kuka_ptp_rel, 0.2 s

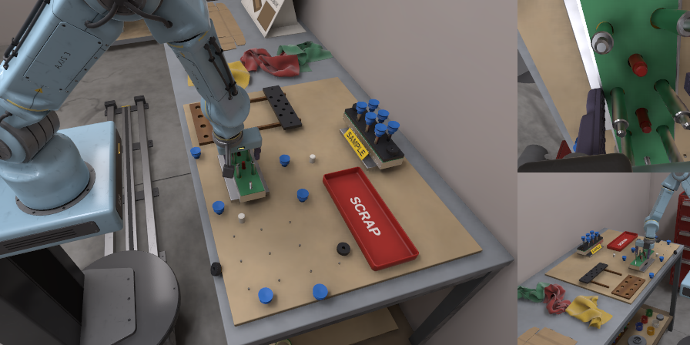R joints 28 43 29 128 -42 20 -65, 456 -6 78, 0 16 -99, 100 0 0, 65. Torso joints 530. Base. Camera 368 -617 683, 18 66 -73, 96 -27 -2

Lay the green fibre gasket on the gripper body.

GRIP(68.3)
